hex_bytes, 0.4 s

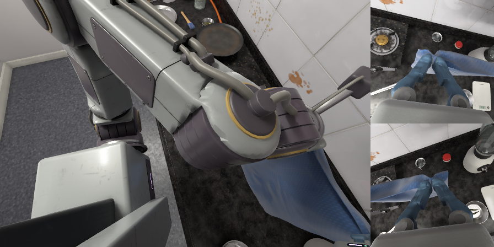R 269 259 -96, 74 65 17, 23 -1 -97, 2. L 225 258 86, 74 65 18, 23 0 -97, 2. Base. Camera 739, 0 93 36, 100 0 0

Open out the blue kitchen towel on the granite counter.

800800800800800800FFF800800800800800800FFF8926BA897
